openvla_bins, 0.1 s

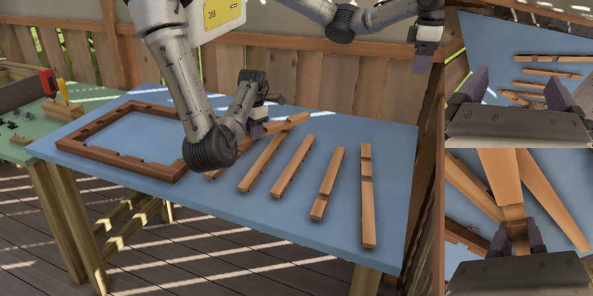R 98 -49 1123, 5 85 52, 51 42 -75, 28. L 535 -228 941, 5 85 52, -47 48 -74, 94. Camera 1465, -5 -85 -52

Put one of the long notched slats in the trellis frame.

110 122 138 129 141 136 0 128 128 128 128 128 128 255
